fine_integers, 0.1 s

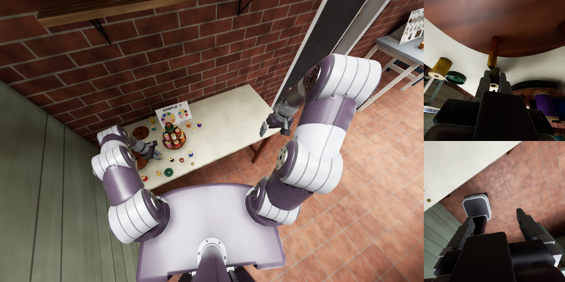R 385 -339 1132, 0 0 -100, 0 -100 0, 94. L 455 302 829, -3 -44 -90, 100 -7 0, 21. Base. Camera 10 -6 1740, 51 -5 -86, -10 -100 0
38513,-33944,113195,31413,2,-28,9400,45544,30215,82915,20421,18986,-4799,2084,0,0,0

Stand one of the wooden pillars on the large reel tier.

38502,-33949,113200,31413,1,-28,9400,45624,30228,82879,20428,18992,-4789,1117,1,-4,0
